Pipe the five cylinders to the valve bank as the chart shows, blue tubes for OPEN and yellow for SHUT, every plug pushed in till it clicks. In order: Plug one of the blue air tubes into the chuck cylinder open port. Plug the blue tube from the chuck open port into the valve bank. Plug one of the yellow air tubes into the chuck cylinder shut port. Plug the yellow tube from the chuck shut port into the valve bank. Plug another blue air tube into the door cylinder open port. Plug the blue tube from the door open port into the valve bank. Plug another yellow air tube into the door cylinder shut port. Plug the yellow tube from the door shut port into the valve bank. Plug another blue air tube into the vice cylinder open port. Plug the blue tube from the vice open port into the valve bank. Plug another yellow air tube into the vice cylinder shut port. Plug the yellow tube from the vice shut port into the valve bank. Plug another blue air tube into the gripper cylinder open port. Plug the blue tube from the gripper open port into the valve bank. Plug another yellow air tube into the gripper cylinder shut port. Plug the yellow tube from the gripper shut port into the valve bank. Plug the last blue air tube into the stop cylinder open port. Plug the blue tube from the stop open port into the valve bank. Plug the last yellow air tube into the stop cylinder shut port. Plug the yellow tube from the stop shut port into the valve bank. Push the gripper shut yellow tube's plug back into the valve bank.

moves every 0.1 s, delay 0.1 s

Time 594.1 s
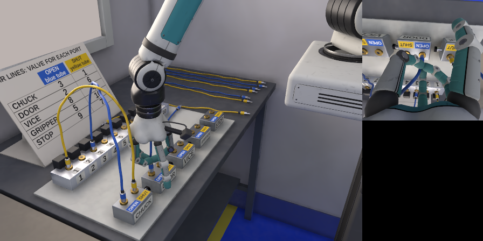C528 R478620422497600506402499481000t500494632i589471645m505503631r495508631l411471645e537475432

R503511501
hold
hold
hold
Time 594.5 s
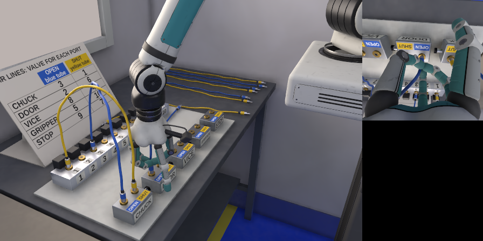C528 R478622422497600506402498481000t500494631i589471645m505503630r495508631l411471645e536476432

R502503501
R502499501
R502497501
R501496501r509486489
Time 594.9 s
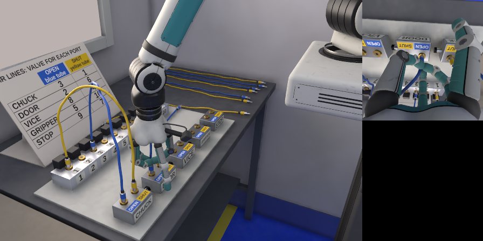C528 R478621422497600507402499481000t500494631i589471645m505503631r495508631l411471645e536475432

R501496501
hold
R501498501
hold
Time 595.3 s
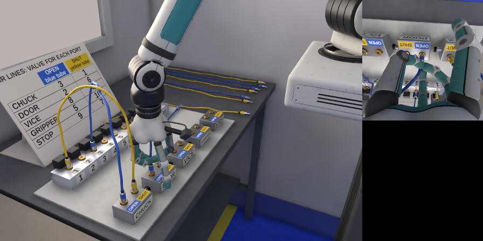C528 R478620422498600506402499481000t500494632i589471645m506503631r495508632l411471645e537474432

hold
hold
R501498501t500512488i503500499m492493491r508489490l497499499
R501497501t500502494i512497494m498502496r502497495l490497495
